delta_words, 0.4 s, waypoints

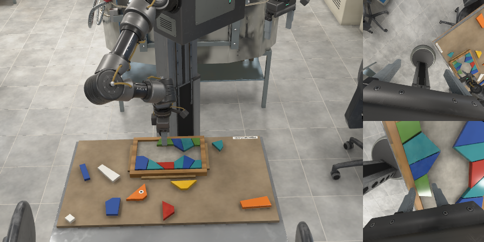R -93 1118 1341, 0 100 0, 0 0 -100, 42. L 337 735 1486, 0 100 0, -75 0 -66, 110. Base. Camera 1172, -1 61 79, 100 2 0

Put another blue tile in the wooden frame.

R left 60 up 11 near 30 cw 14 close 5 B500500500
